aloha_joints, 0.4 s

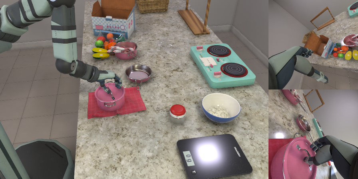R joints 145 50 -71 125 -65 30 -77, 281 -539 79, 17 -22 -96, 93 -28 23, 33, tips 12 15 105, 18 61 105, 3 60 106, -10 61 102. L joints 157 -12 62 69 67 -40 -8, 473 -74 446, 0 0 -100, -100 0 0, 81, tips 13 10 103, 18 -89 104, 3 -89 105, -11 -90 102. Torso joints 835. Camera -316 -1137 741, 61 49 -63, 61 -79 -3
[2.747, -0.215, 1.075, 1.206, 1.175, -0.696, -0.140, 1.00, 0.013, 0.010, 0.103, 0.018, -0.089, 0.104, 0.003, -0.089, 0.105, -0.011, -0.090, 0.102, 2.525, 0.880, -1.238, 2.189, -1.135, 0.531, -1.336, 0.41, 0.012, 0.015, 0.105, 0.018, 0.061, 0.105, 0.003, 0.060, 0.106, -0.010, 0.061, 0.102, 0.835]

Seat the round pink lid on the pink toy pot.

[2.748, -0.212, 1.075, 1.209, 1.175, -0.696, -0.141, 1.00, 0.013, 0.010, 0.103, 0.018, -0.089, 0.104, 0.003, -0.089, 0.105, -0.011, -0.090, 0.102, 2.534, 0.864, -1.258, 2.202, -1.148, 0.524, -1.338, 0.45, 0.014, 0.012, 0.105, 0.018, 0.061, 0.105, 0.003, 0.060, 0.106, -0.010, 0.060, 0.102, 0.835]
